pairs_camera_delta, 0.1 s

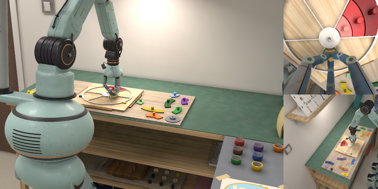R -144 -12 1898, -2 93 36, 99 -4 15, 7, tips 0 -11 146, 10 5 146, -11 6 146. Base. Camera 734, 2 -93 -36

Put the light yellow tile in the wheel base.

position x=-2 y=+5 z=+2 rotation rx=-0.1 ry=+2.4 rz=+1.0 grip=-7 thumb thumb_x=+0 thumb_y=+11 thumb_z=-6 index index_x=-14 index_y=-8 index_z=-9 middle middle_x=+14 middle_y=-8 middle_z=-9
